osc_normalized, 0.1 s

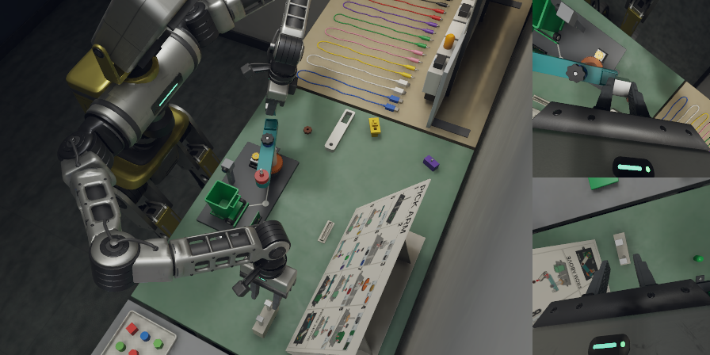R 494 -261 133, 0 -26 -97, -100 -1 0, 42. L 271 185 193, -24 -9 -97, -37 93 0, 25. Base. Camera 739 -546 1231, -31 43 -85, 88 48 -7

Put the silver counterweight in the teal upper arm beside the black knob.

[0.000, 0.000, 0.000, 0.000, 0.000, 0.000, 0.24, 0.011, -0.030, -0.027, 0.000, 0.000, 0.000, 0.99, 0.000, 0.000, 0.000]
